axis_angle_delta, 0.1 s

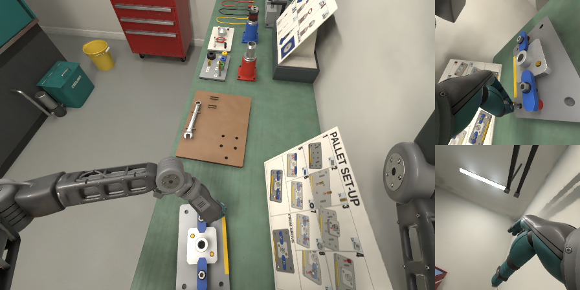R 604 -151 1692, 90 23 -37, 38 -1 92, 96, tips 15 -12 123, 21 106 124, 4 106 125, -13 107 122. L 347 22 965, 26 -35 -90, 77 63 -2, 0, tips 16 -37 125, 16 -55 126, 6 -44 68, -10 -41 60. Base. Head 6 60. Camera 226 7 1597, 49 5 -87, 11 -99 0

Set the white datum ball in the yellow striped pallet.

right index: 0.0 0.0 0.0; ring: 0.0 0.0 0.0
left position: 0.0 0.0 -0.3; rotation: -0.97 -0.19 -0.14 3.1; gripper: 0.0; thumb: 0.0 -0.6 -0.2; index: 0.0 0.5 -0.2; middle: 0.0 0.0 0.0; ring: 0.0 0.0 0.0
base: 0.0 0.0 0.0
